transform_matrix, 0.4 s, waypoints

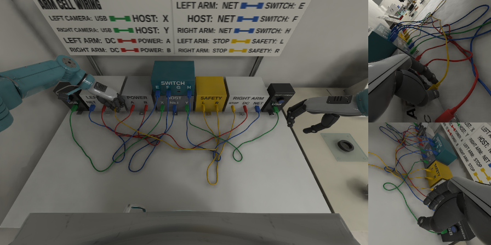R 370 -358 173, 0 0 -100, 65 76 0, 28, tips 15 25 124, 24 68 125, 6 69 125. L 547 308 49, 4 -1 -100, 5 100 0, 6, tips 15 -35 123, 26 -57 126, 1 -57 125. Base. Head 0 55. Camera 122 0 548, 57 0 -82, 0 -100 0
right matrix: -0.760 0.650 0.003 0.370 0.650 0.760 -0.001 -0.358 -0.002 0.001 -1.000 0.173; gripper: 0.028; thumb: 0.015 0.025 0.124; index: 0.024 0.068 0.125; middle: 0.006 0.069 0.125
left matrix: -0.998 0.047 0.039 0.547 0.047 0.999 -0.006 0.308 -0.039 -0.004 -0.999 0.049; gripper: 0.006; thumb: 0.015 -0.035 0.123; index: 0.026 -0.057 0.126; middle: 0.001 -0.057 0.125
base: 0.000 0.000 0.000
head: 0.001 0.965

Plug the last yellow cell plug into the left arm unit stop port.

right matrix: -0.760 0.650 0.000 0.372 0.650 0.760 -0.001 -0.358 -0.001 0.000 -1.000 0.172; index: 0.023 0.069 0.125; middle: 0.007 0.069 0.125
left matrix: -0.998 0.037 0.051 0.555 0.037 0.999 -0.006 0.307 -0.052 -0.004 -0.999 0.050; gripper: 0.000; thumb: 0.019 -0.065 0.109; index: 0.020 -0.041 0.118; middle: 0.005 -0.041 0.116
base: 0.000 0.000 -0.001
